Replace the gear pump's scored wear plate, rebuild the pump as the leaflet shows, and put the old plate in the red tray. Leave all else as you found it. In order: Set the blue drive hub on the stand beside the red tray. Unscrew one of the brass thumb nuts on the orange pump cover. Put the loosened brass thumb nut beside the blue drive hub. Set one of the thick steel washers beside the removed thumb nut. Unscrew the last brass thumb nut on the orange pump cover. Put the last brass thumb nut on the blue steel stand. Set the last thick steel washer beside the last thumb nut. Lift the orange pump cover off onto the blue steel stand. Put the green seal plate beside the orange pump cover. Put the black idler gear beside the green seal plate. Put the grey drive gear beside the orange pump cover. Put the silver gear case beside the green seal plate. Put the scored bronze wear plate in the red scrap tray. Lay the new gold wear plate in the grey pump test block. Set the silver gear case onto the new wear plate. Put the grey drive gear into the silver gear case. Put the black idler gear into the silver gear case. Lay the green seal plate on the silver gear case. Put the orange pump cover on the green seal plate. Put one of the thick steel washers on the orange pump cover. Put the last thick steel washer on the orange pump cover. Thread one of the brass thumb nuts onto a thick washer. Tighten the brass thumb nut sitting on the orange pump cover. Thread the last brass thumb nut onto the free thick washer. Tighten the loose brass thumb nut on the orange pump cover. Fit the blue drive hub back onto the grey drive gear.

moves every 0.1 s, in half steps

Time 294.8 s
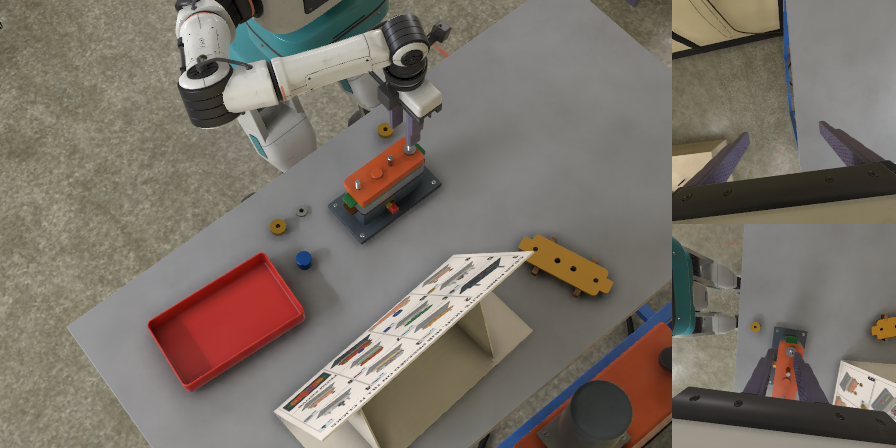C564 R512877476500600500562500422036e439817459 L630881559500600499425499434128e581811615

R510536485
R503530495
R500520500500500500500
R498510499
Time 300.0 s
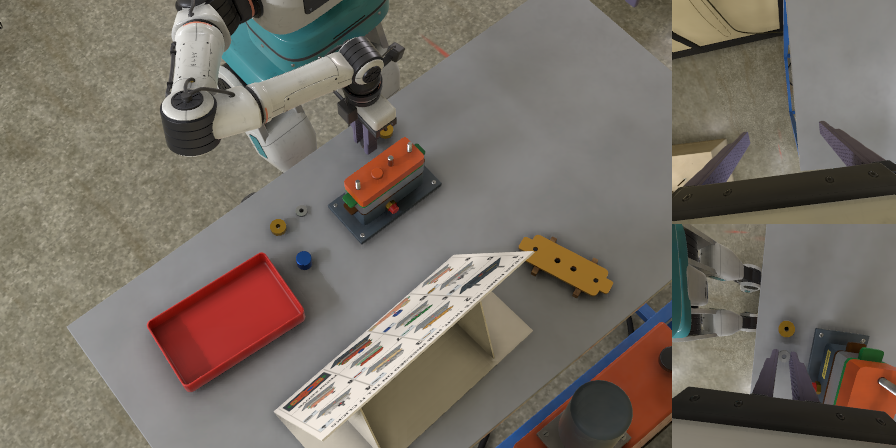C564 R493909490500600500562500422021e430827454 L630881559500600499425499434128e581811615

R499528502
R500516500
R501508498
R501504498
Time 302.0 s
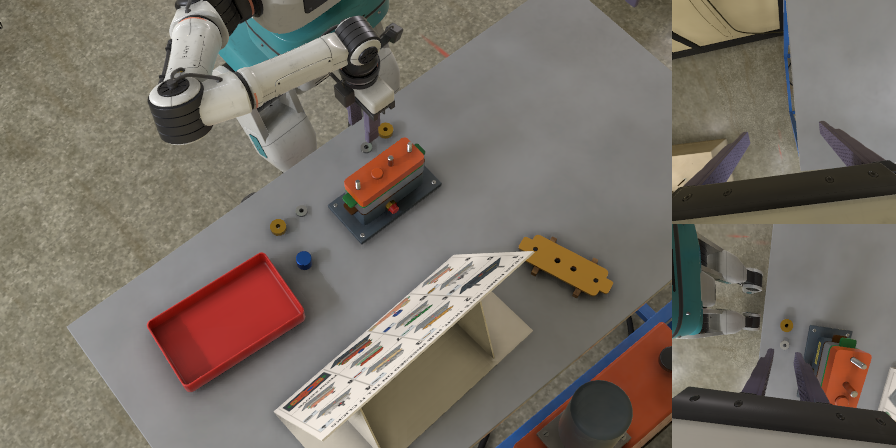C564 R493893490501600500562499422048e427822456 L630881559500600499425499434128e581811615

R503412495
R506420484e494472516
R514440461
R521462439
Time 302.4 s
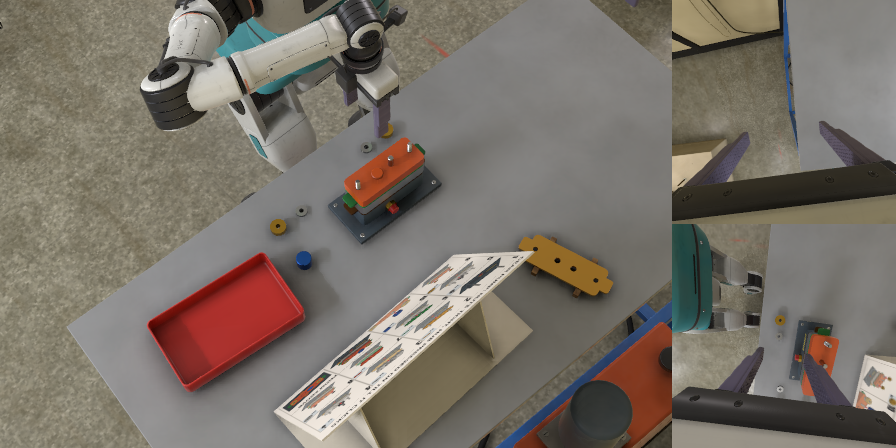C564 R495877484500600500562500422074e425817458 L630881559500600499425499434128e581811615

R527484427
R529498421
R525510430e513510494
R520520444
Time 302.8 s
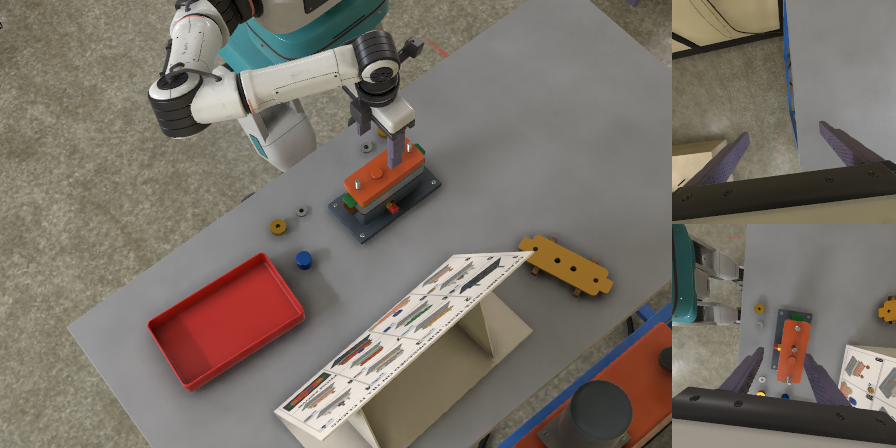C564 R501877468500600500562501422074e427819457 L630881559500600499425499434128e581811615

R513528466
R505534482
R501530491
R501520498
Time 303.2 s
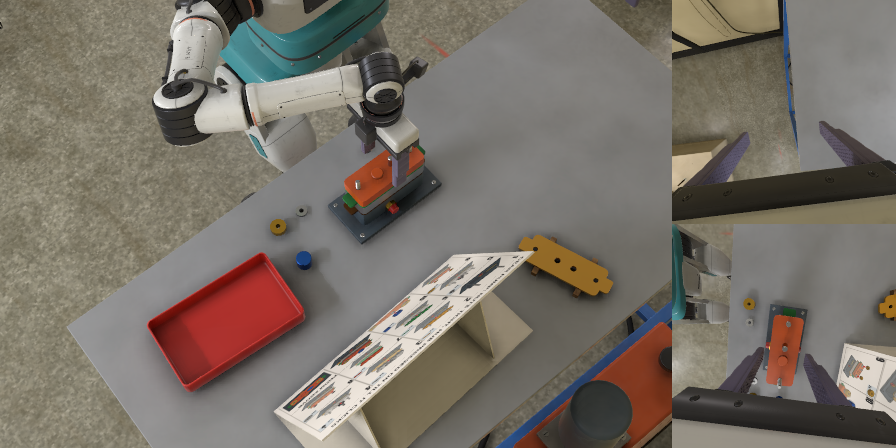C564 R502883465500600500562500422074e428822455 L630881559500600499425499434128e581811615

hold
hold
hold
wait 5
R500510500
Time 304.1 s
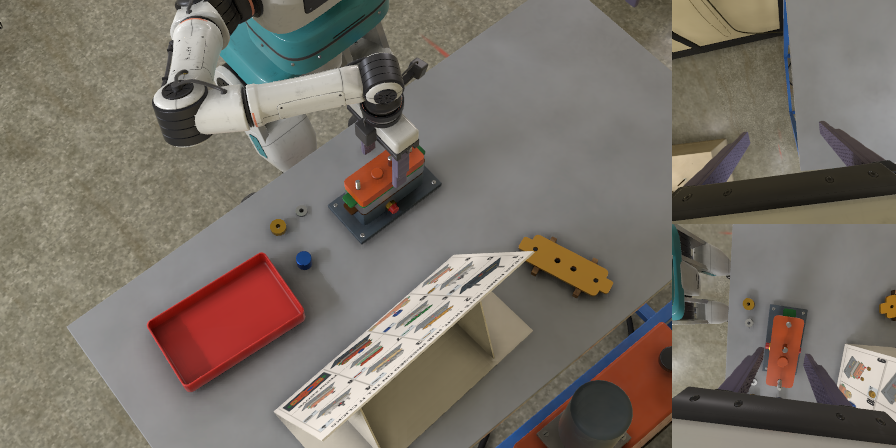C564 R502884465500600500562500422074e428823455 L630881559500600499425499434128e581811615

R500518500
R500522500
R500522500
R497522501
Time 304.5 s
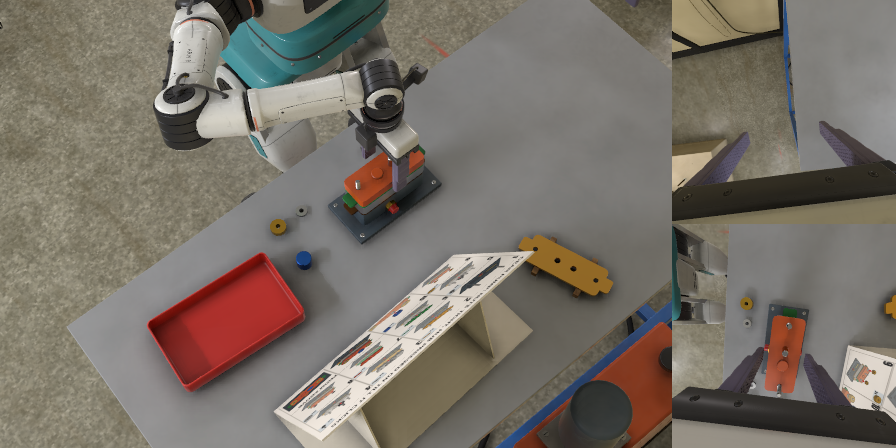C564 R502888465500600500562500422074e428825454 L630881559500600499425499434128e581811615

R497518501
R499510502
hold
hold
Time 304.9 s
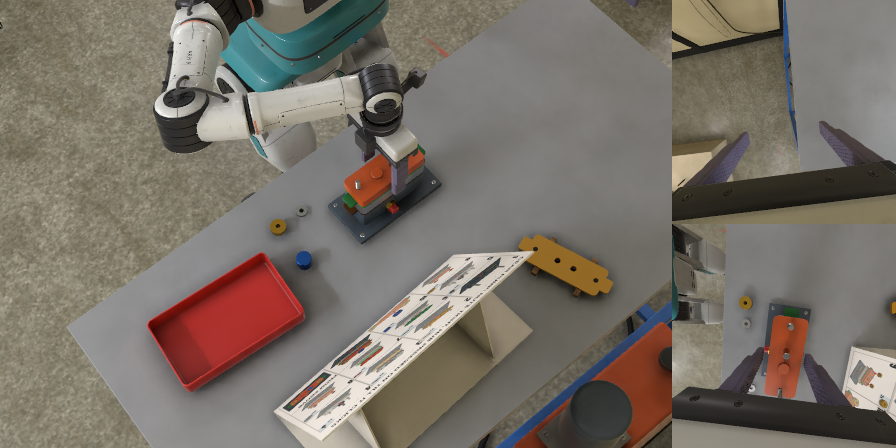C564 R502891465500600500562500422074e428826454 L630881559500600499425499434128e581811615

R501500498500498500460
R501500498500498500460
R500500500500500500460
R499500502500500500460
